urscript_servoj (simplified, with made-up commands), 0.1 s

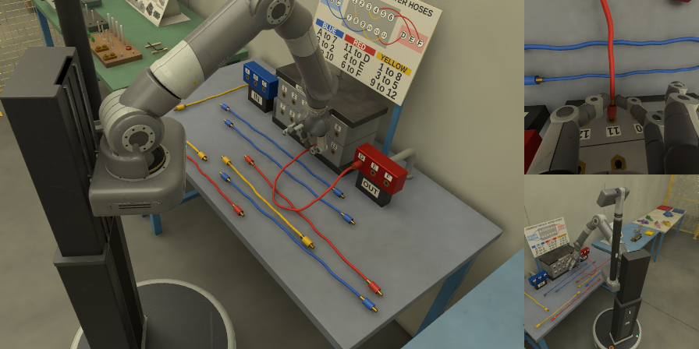R joints -20 48 13 100 -11 29 -95, 562 327 87, 6 19 -98, -48 87 14, 4, tips 0 -14 175, 30 102 174, 0 14 176, -30 95 176. Torso joints 866. Base. Camera 228 -830 1026, 11 73 -67, 99 -11 5
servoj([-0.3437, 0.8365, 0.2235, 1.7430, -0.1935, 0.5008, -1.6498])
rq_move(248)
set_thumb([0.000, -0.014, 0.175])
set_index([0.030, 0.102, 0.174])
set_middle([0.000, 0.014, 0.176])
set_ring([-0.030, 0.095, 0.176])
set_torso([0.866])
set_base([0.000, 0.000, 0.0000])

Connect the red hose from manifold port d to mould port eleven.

servoj([-0.3439, 0.8436, 0.2247, 1.7287, -0.1967, 0.5041, -1.6534])
rq_move(255)
set_thumb([0.000, 0.011, 0.162])
set_index([0.030, 0.108, 0.170])
set_middle([0.000, -0.023, 0.155])
set_base([0.000, 0.000, 0.0003])
